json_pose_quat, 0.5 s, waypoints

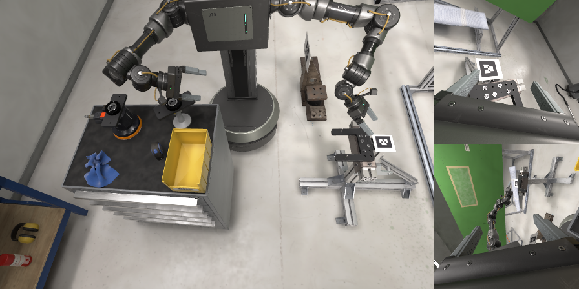R 513 -67 1072, -14 92 -37, 20 -34 -92, 110. L 463 640 734, 52 65 -55, 85 -40 33, 110. Camera 1118 170 1772, -45 -18 -87, -11 98 -15
{"right": {"position": [0.513, -0.067, 1.072], "rotation": [0.561, -0.819, -0.121, 0.001], "gripper": 0.110}, "left": {"position": [0.463, 0.640, 0.734], "rotation": [0.117, -0.700, -0.533, -0.461], "gripper": 0.110}}

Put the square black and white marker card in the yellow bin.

{"right": {"position": [0.514, -0.068, 1.072]}, "left": {"position": [0.487, 0.726, 0.647], "rotation": [0.226, -0.665, -0.676, -0.223]}}
